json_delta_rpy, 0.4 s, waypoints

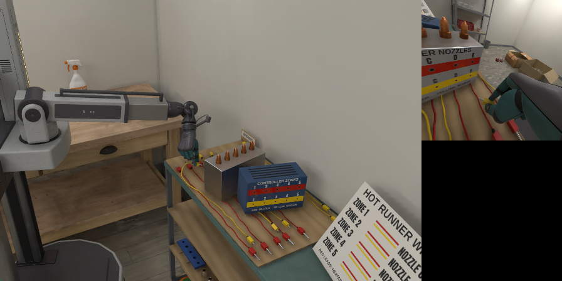R 682 -41 926, 30 -17 -94, -50 -86 -1, 0, tips 16 43 121, 15 64 122, 7 33 71, -8 29 64, -17 31 56. Base. Camera 514 -1585 1884, 13 87 -48, 99 -14 1

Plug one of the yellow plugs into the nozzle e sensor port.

{"arm": {"position": {"x": 11.6, "y": -35.9, "z": -6.9}, "rotation": {"roll": 0.1, "pitch": 0.5, "yaw": -18.8}, "thumb": {"thumb_x": 6.7, "thumb_y": 38.1, "thumb_z": -27.0}, "index": {"index_x": 9.0, "index_y": -43.3, "index_z": -22.1}, "middle": {"middle_x": 0.0, "middle_y": -0.3, "middle_z": -0.6}, "ring": {"ring_x": -0.2, "ring_y": 0.3, "ring_z": -1.1}, "little": {"little_x": 0.5, "little_y": 0.0, "little_z": 0.5}}, "base": {"forward": 0.0, "left": 0.2, "turn_left": 0.0}}
